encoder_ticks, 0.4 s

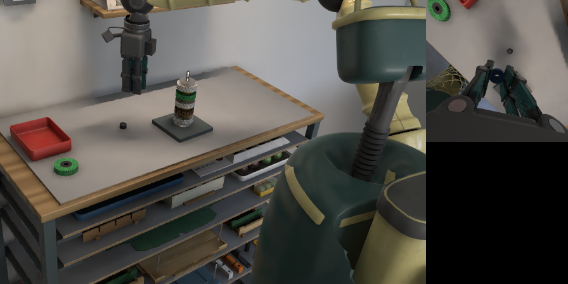R joints 136 1 63 84 -39 -77 15, 660 225 173, 0 0 -100, 77 -64 0, 24. Torso joints 456. Camera -475 658 756, 73 -45 -52, -46 -88 12
3599,2055,2763,3004,1601,1175,2217,24,456

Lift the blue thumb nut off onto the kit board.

3612,2037,2712,3032,1627,1234,2389,0,455
